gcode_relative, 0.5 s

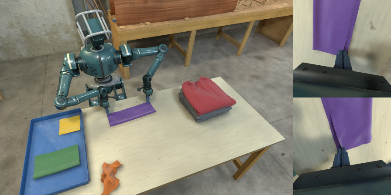R 317 -34 823, 34 1 -94, 94 5 34, 2. L 294 324 824, 34 -8 -94, -94 -4 -34, 2. Base. Camera 1320 -39 1938, -68 23 -70, 32 95 0

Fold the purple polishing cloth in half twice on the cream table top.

T1 G91 G1 X-7.7 Y-0.3 Z0.3 A0.5 B-0.2 C0.0 S0.0
T2 G91 G1 X-6.5 Y0.1 Z-1.0 A0.0 B0.0 C0.0 S5.5
